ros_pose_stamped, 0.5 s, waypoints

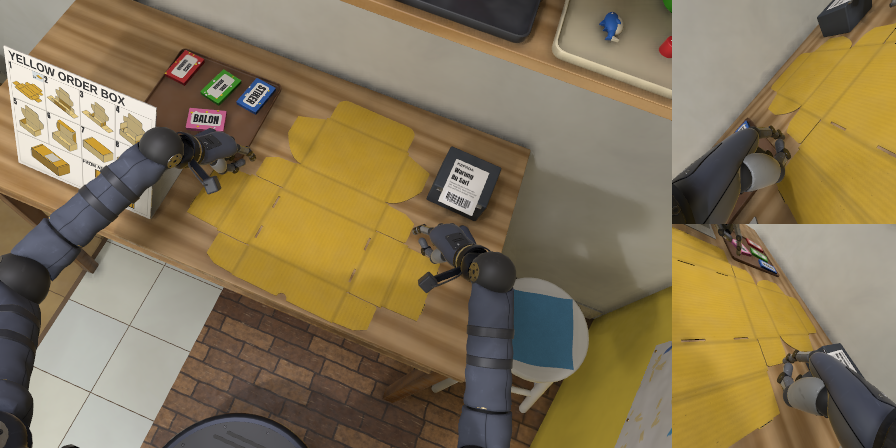R 655 -198 846, 0 0 -100, 79 61 0, 0, tips 32 78 94, 29 110 121, 6 40 64, -10 37 59, -22 37 55. L 660 269 844, 0 0 -100, -94 35 0, 0, tips 32 -78 95, 29 -110 121, 5 -41 64, -10 -37 58, -22 -37 55. Base. Camera 223 -83 1812, 40 9 -91, 38 -92 8
right_pose: {position: {x: 0.6548, y: -0.1985, z: 0.8457}, orientation: {x: 0.439, y: 0.898, z: 0.001, w: 0.001}}
right_gripper: {position: 0.0000}
right_thumb: {thumb_x: 0.0324, thumb_y: 0.0783, thumb_z: 0.0945}
right_index: {index_x: 0.0290, index_y: 0.1101, index_z: 0.1212}
right_middle: {middle_x: 0.0056, middle_y: 0.0403, middle_z: 0.0637}
right_ring: {ring_x: -0.0097, ring_y: 0.0373, ring_z: 0.0592}
right_little: {little_x: -0.0217, little_y: 0.0374, little_z: 0.0548}
left_pose: {position: {x: 0.6601, y: 0.2692, z: 0.8443}, orientation: {x: 0.572, y: -0.820, z: -0.002, w: 0.000}}
left_gripper: {position: 0.0000}
left_thumb: {thumb_x: 0.0324, thumb_y: -0.0782, thumb_z: 0.0947}
left_index: {index_x: 0.0285, index_y: -0.1099, index_z: 0.1211}
left_middle: {middle_x: 0.0050, middle_y: -0.0407, middle_z: 0.0640}
left_ring: {ring_x: -0.0097, ring_y: -0.0374, ring_z: 0.0584}
left_little: {little_x: -0.0220, little_y: -0.0372, little_z: 0.0546}
base: {forward: 0.0000, left: 0.0000, turn_left: 0.000}

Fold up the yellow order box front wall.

right_pose: {position: {x: 0.6542, y: -0.1992, z: 0.8220}, orientation: {x: 0.436, y: 0.900, z: -0.001, w: -0.003}}
right_thumb: {thumb_x: 0.0323, thumb_y: 0.0785, thumb_z: 0.0944}
right_index: {index_x: 0.0287, index_y: 0.1104, index_z: 0.1214}
right_middle: {middle_x: 0.0058, middle_y: 0.0407, middle_z: 0.0639}
right_ring: {ring_x: -0.0098, ring_y: 0.0371, ring_z: 0.0587}
right_little: {little_x: -0.0212, little_y: 0.0375, little_z: 0.0545}
left_pose: {position: {x: 0.6605, y: 0.2690, z: 0.8226}, orientation: {x: 0.575, y: -0.818, z: 0.002, w: 0.002}}
left_thumb: {thumb_x: 0.0332, thumb_y: -0.0779, thumb_z: 0.0945}
left_index: {index_x: 0.0286, index_y: -0.1097, index_z: 0.1212}
left_middle: {middle_x: 0.0049, middle_y: -0.0407, middle_z: 0.0639}
left_ring: {ring_x: -0.0098, ring_y: -0.0375, ring_z: 0.0584}
left_little: {little_x: -0.0218, little_y: -0.0373, little_z: 0.0544}
base: {forward: 0.0002, left: 0.0000, turn_left: 0.000}
